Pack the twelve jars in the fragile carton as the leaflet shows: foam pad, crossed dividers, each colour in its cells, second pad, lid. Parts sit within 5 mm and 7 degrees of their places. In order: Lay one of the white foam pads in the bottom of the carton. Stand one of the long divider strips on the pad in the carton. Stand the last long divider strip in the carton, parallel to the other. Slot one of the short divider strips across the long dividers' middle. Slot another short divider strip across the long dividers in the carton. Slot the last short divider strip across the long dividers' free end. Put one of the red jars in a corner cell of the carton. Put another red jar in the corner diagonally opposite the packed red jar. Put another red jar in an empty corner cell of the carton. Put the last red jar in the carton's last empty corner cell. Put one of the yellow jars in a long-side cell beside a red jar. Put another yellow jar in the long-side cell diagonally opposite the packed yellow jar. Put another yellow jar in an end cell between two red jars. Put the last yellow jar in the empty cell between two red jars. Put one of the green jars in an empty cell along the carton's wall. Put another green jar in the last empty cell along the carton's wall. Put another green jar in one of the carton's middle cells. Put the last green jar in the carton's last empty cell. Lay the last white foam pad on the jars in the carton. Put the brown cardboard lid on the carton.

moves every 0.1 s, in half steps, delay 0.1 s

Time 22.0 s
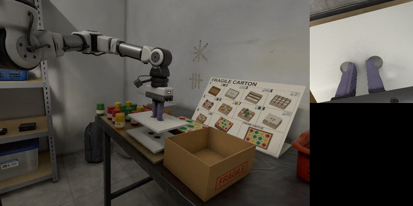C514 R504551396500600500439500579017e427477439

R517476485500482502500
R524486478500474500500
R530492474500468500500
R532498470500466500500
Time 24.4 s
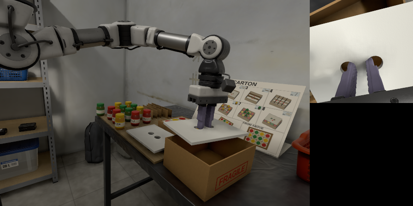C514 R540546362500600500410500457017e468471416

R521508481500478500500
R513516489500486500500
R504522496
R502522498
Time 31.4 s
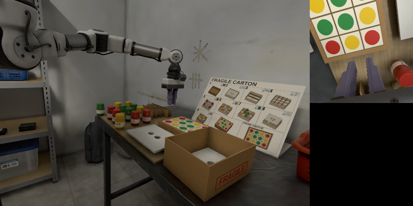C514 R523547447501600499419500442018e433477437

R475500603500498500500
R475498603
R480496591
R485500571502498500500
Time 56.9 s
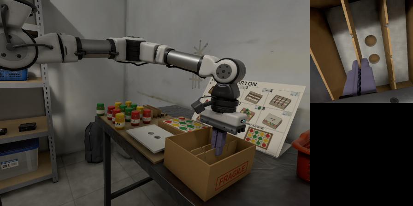C514 R547561353500600500445500583002e478486409

R500520500
R502516500
R502512500
R502508500
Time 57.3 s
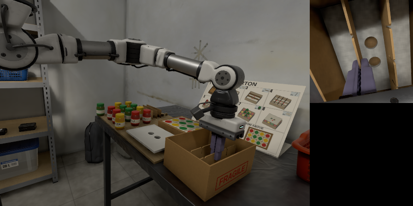C514 R547565353500600500445500583002e478488409

hold
hold
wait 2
R498502498
hold
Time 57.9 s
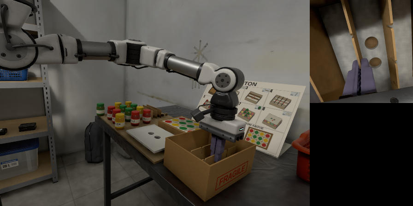C514 R548566353500600500445500583002e479489408

R500504498
R502504500500500502500
hold
R500502500
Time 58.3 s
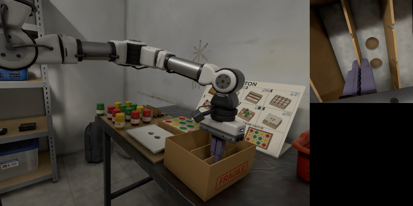C514 R548567352500600500445500583002e479489408

hold
hold
R500500500500500500516
hold
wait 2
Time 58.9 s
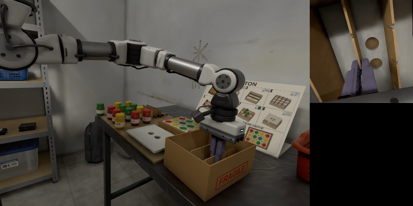C514 R548567352500600500445500583012e479489408

hold
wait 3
R500492500
R498482500
R498470500
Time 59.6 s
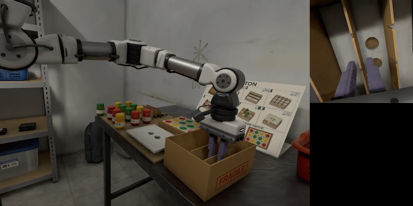C514 R548566352500600500445500583018e479489408

R500464500
R502454500
R500448502
R500434504
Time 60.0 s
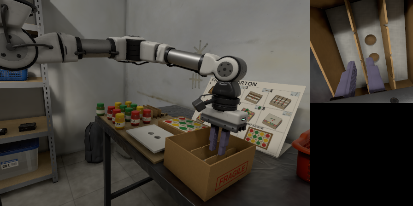C514 R548558352500600500445500583018e478485408

R495428514500496500500
R487442539500488500500
R477470567500478500500
R472492590500468500500
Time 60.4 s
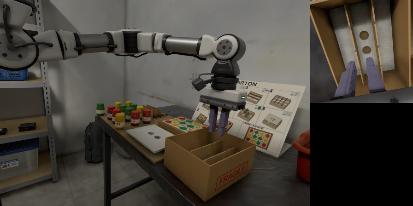C514 R546546358500600500441500580018e475478411

R467500602498464502500
R465504608500464502500e434488556
R463506606500464500500
R463506604500464500500
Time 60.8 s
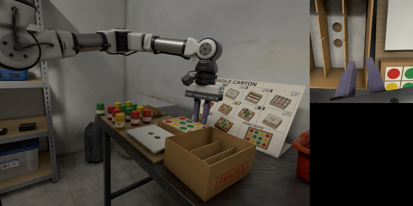C514 R539546378500600500423500564018e463476422

R463504604500464500500
R465504606500464502500
R467504606500464500500
R467504606500464500500
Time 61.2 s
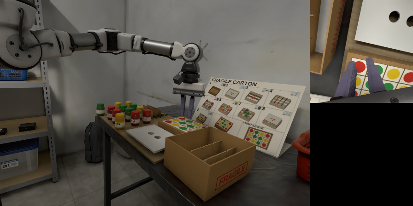C514 R532546399500600499409500542018e450475430

R465504606502464500500
R463504606502464502500
R465502606500464500500
R465504606500464500500
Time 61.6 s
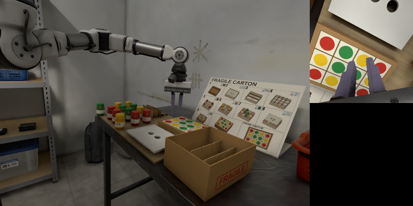C514 R524547420500600500402500518018e438475436

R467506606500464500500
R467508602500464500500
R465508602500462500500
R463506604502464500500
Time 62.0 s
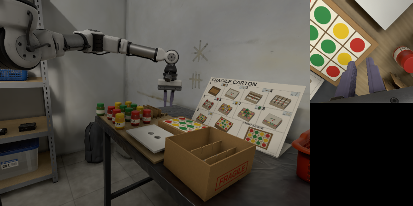C514 R517548441500600499400500493018e429476439

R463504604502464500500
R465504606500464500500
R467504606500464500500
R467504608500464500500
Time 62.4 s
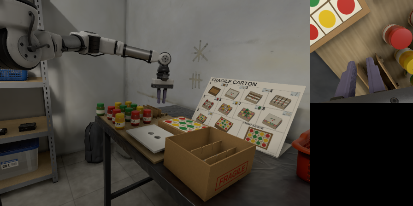C514 R510549462500600499405500468018e423478440

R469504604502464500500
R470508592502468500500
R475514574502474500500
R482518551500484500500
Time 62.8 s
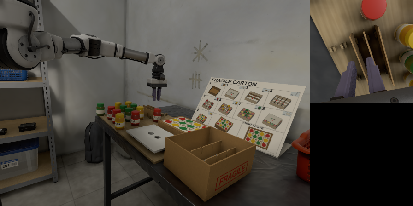C514 R503551482500600500415500447018e423481441

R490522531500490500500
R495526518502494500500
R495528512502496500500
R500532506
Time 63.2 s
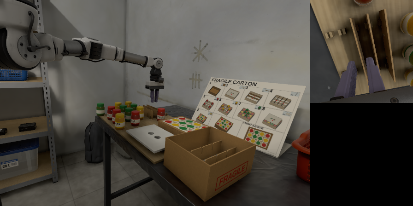C514 R501555488500600500420500441018e424485441

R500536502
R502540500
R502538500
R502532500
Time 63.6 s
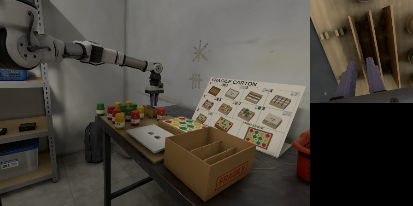C514 R501562488500600500420500440018e425489441

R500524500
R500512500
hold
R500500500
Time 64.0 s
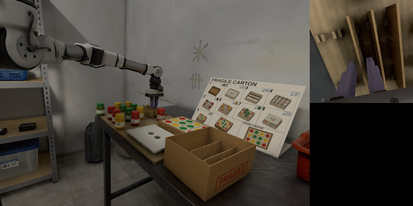C514 R501567488500600500420500440018e426491441

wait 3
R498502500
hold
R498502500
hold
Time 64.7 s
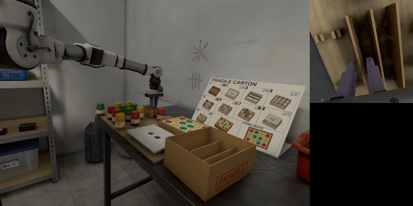C514 R501567488500600500420500440018e425491441

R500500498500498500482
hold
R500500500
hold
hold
